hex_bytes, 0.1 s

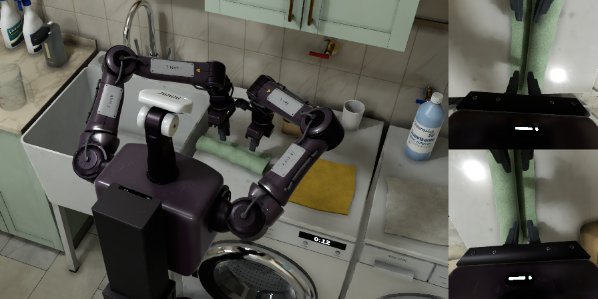R 121 1296 1326, -12 99 6, 46 0 89, 18. L 21 1295 1375, 12 99 -6, -45 0 -89, 18. Base. Camera 1361, 1 70 71, 100 -1 0

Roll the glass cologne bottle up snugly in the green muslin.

8027B47D7800800800D6D80283F7E1800800800D64800800800
